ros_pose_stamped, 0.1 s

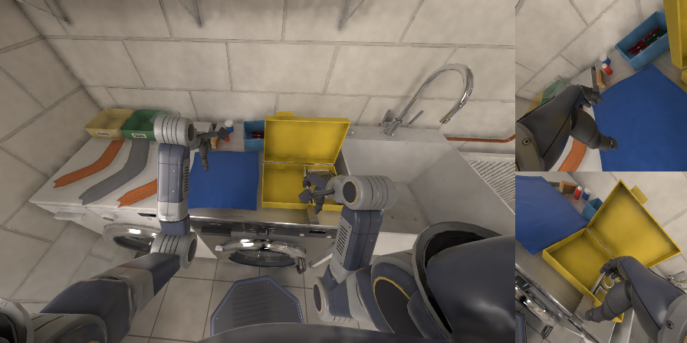R 356 -225 113, -1 0 -100, 100 -1 -1, 82, tips 15 -2 124, 21 94 126, 4 96 125, -13 96 122, -28 96 106. L 556 104 141, 0 0 -100, -100 4 0, 82, tips 15 2 124, 21 -94 126, 4 -96 125, -12 -96 122, -28 -96 106. Base. Head -9 52. Camera 108 -12 596, 61 -9 -79, -15 -99 0
right_pose: {position: {x: 0.3555, y: -0.2245, z: 0.1133}, orientation: {x: -0.710, y: -0.704, z: 0.002, w: 0.002}}
right_gripper: {position: 0.0818}
right_thumb: {thumb_x: 0.0151, thumb_y: -0.0020, thumb_z: 0.1244}
right_index: {index_x: 0.0210, index_y: 0.0941, index_z: 0.1255}
right_middle: {middle_x: 0.0040, middle_y: 0.0955, middle_z: 0.1253}
right_ring: {ring_x: -0.0125, ring_y: 0.0958, ring_z: 0.1216}
right_little: {little_x: -0.0280, little_y: 0.0963, little_z: 0.1065}
left_pose: {position: {x: 0.5558, y: 0.1043, z: 0.1405}, orientation: {x: 0.691, y: -0.723, z: -0.002, w: 0.001}}
left_gripper: {position: 0.0818}
left_thumb: {thumb_x: 0.0152, thumb_y: 0.0020, thumb_z: 0.1244}
left_index: {index_x: 0.0210, index_y: -0.0941, index_z: 0.1255}
left_middle: {middle_x: 0.0041, middle_y: -0.0956, middle_z: 0.1253}
left_ring: {ring_x: -0.0125, ring_y: -0.0960, ring_z: 0.1216}
left_little: {little_x: -0.0282, little_y: -0.0962, little_z: 0.1065}
base: {forward: 0.0000, left: 0.0000, turn_left: 0.000}
head: {pan: -0.151, tilt: 0.902}

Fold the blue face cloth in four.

right_pose: {position: {x: 0.3770, y: -0.1772, z: 0.1059}, orientation: {x: -0.711, y: -0.703, z: 0.000, w: 0.002}}
right_gripper: {position: 0.0616}
right_thumb: {thumb_x: 0.0151, thumb_y: 0.0100, thumb_z: 0.1244}
right_index: {index_x: 0.0210, index_y: 0.0831, index_z: 0.1255}
right_middle: {middle_x: 0.0040, middle_y: 0.0835, middle_z: 0.1253}
right_ring: {ring_x: -0.0125, ring_y: 0.0838, ring_z: 0.1217}
right_little: {little_x: -0.0280, little_y: 0.0883, little_z: 0.1094}
left_pose: {position: {x: 0.5616, y: 0.1217, z: 0.1209}, orientation: {x: 0.672, y: -0.741, z: 0.001, w: -0.002}}
left_gripper: {position: 0.0616}
left_thumb: {thumb_x: 0.0152, thumb_y: -0.0100, thumb_z: 0.1244}
left_index: {index_x: 0.0210, index_y: -0.0831, index_z: 0.1255}
left_middle: {middle_x: 0.0041, middle_y: -0.0836, middle_z: 0.1253}
left_ring: {ring_x: -0.0125, ring_y: -0.0840, ring_z: 0.1216}
left_little: {little_x: -0.0272, little_y: -0.0882, little_z: 0.1095}
